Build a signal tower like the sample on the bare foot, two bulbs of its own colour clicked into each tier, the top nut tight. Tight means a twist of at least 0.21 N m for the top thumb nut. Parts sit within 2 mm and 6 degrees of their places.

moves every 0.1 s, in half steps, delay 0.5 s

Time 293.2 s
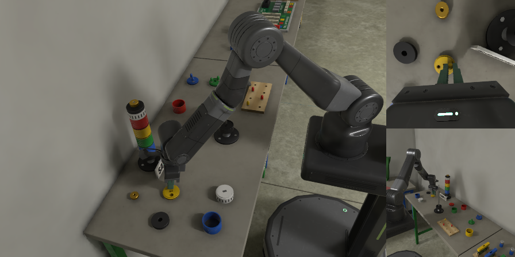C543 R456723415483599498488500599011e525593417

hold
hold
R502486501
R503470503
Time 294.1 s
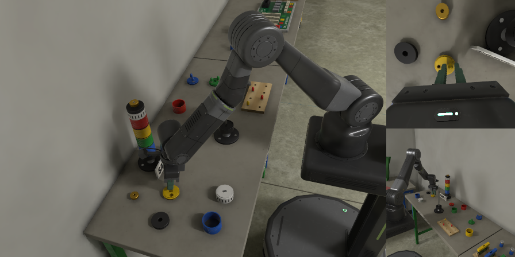C543 R457719415483599498487500599019e526591417

R592480503500506500500
R595488498500508500500
R595494498500510500500
R597496503500512500500
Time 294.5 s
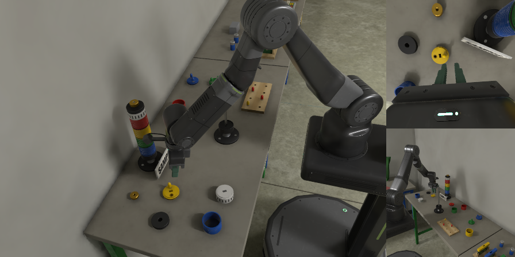C543 R466710421483598498488500599019e535581422

R597494512501512498500
R595494526501512498500
R589496541500512500503
R584498552500512500500
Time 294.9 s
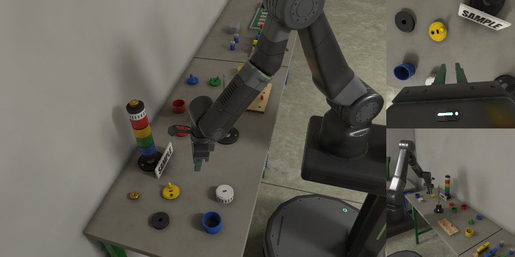C543 R486707421482598499494500600023e548572422

R581500559500512500500
R574500565500514500500
R566500568500514500496
R562500573500514500500
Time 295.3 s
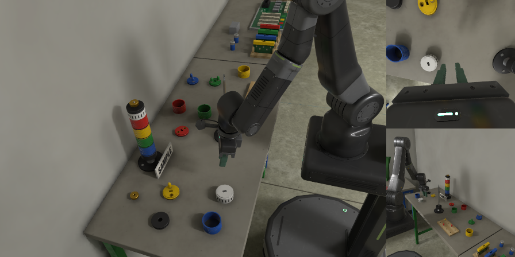C543 R507706426482598501503500600023e559566424

R557500579501514498500
R548502586501516498506
R539502591500518500500
R529500593500520500500
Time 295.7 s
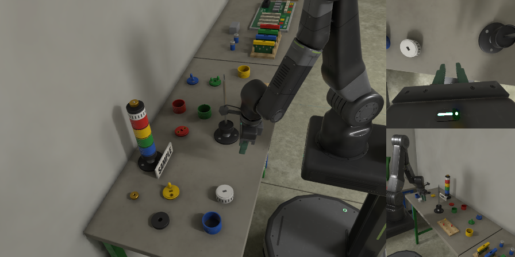C543 R523706440482598502514500599026e565563431

R523498597503522499500
R521502598503524499500
R519504598503524499500
R514504598503524499500
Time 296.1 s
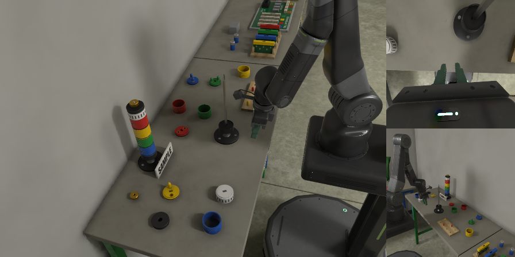C543 R534707459483598504525501597022e567561440

R507504595501524498504
R484506587500522500500
R459506580502522501500
R447510577503520499500
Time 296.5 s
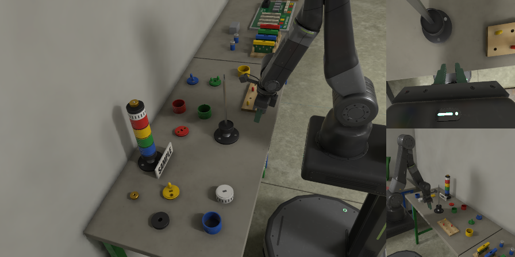C543 R539707480484598507542501591022e567562452

R453514573503514499500
R487522566502508501500
R519528556502502501503
R527524538
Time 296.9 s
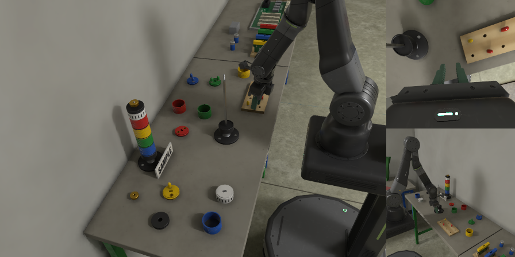C543 R536709499485598509557501582026e564566463

R522516518
R513508506500500500500
R506502501500500500495
hold
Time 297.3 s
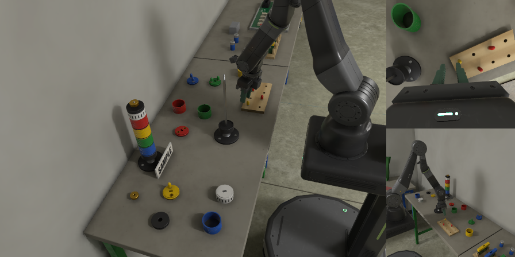C543 R532714514486598511563500578026e558571474

R501498498
R501498498500500500505
hold
hold
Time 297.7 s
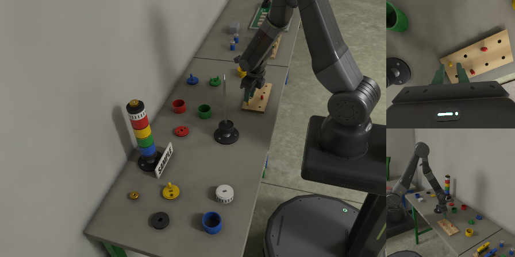C543 R535716516486598511562500578029e557573477

hold
hold
R499500497
hold
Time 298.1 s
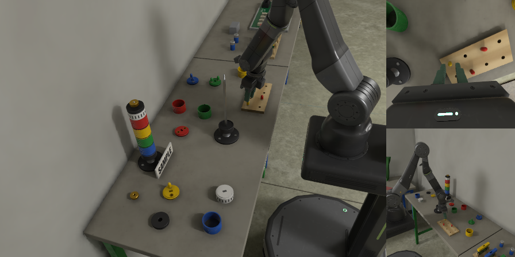C543 R535716516486598511562500578024e557573477

hold
R501498498
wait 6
R501502498500500500503
R501506498
R501512498
R501518498500500500494
R503520499
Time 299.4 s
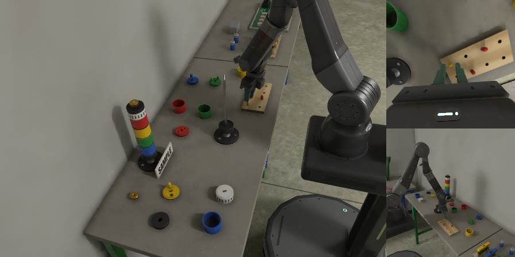C543 R535716516486598511562500578024e557573477

R503518499502500501492
R503514497
R501508498500500500500
R501504498
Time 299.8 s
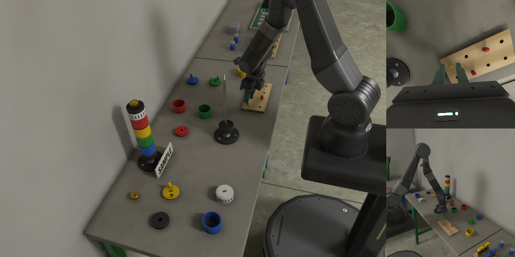C543 R534720516487599511562500578027e555575479

hold
hold
R503498499500500500481
hold
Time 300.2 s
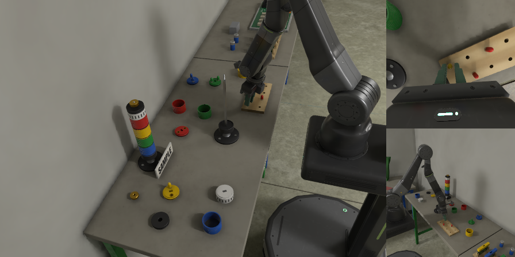C543 R535722516486598511562500578019e553577481

hold
hold
hold
hold
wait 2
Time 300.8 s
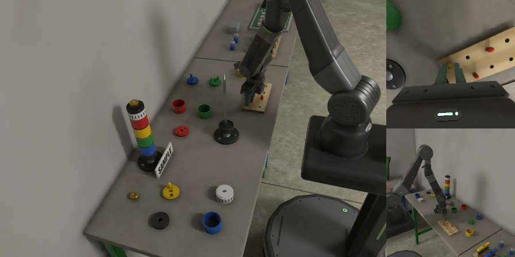C543 R535723516487598511562500578013e553577481

R501496498
R500490500
R501484498
R501480498
R502468496
R504458491
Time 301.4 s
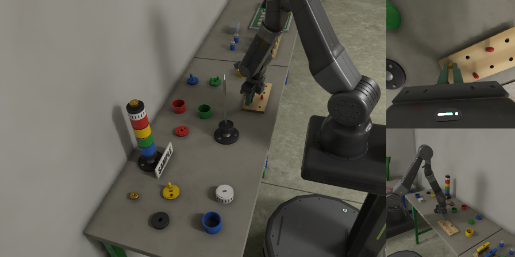C543 R535722516487598511562500578011e553577481

R509448465
R514448437500498500500
R523466416500490500500
R529490408500484500500
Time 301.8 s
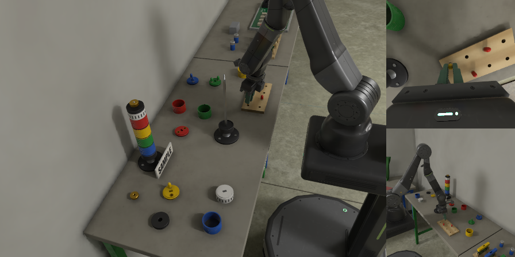C543 R535718516487598511562500578011e556574478

R517500405500478500500
R504498401498474499500
R494496399497474501500
R485496400497476501500
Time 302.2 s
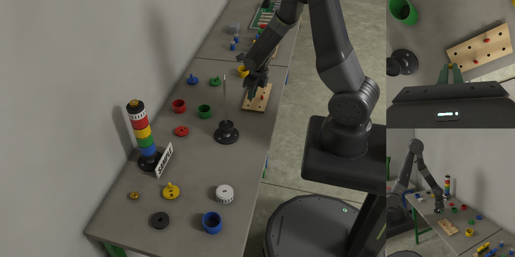C543 R538708504486598511560500580011e565566465

R480496400498476499500
R478496399500476500500
R472498403499478502500
R466500407497478501500
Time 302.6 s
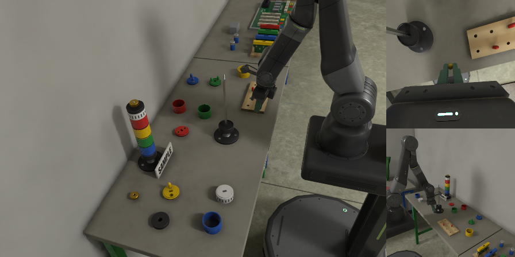C543 R539708483485598508545499590011e567563454

R456504411497480501500
R448504414497482501500
R438500421498482499500
R433498427500484500500
